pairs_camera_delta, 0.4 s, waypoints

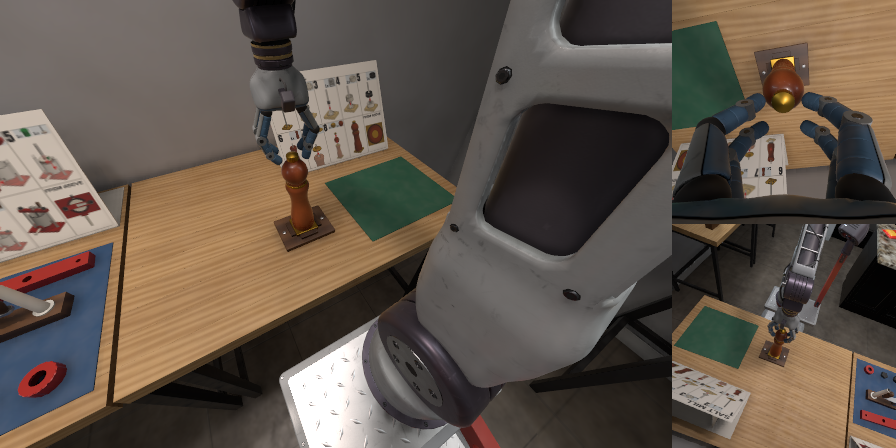R -96 -153 464, 0 65 76, -93 27 -24, 40, tips 19 -28 147, 18 28 147, -18 28 146, -18 -27 147. Camera 483, 0 -65 -76

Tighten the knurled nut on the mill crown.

position x=-9 y=+5 z=-5 rotation rx=+0.1 ry=-24.1 rz=-27.8 grip=-1 thumb thumb_x=+0 thumb_y=+0 thumb_z=+0 index index_x=+0 index_y=+0 index_z=+0 middle middle_x=+0 middle_y=+0 middle_z=+0 ring ring_x=+0 ring_y=+0 ring_z=+0
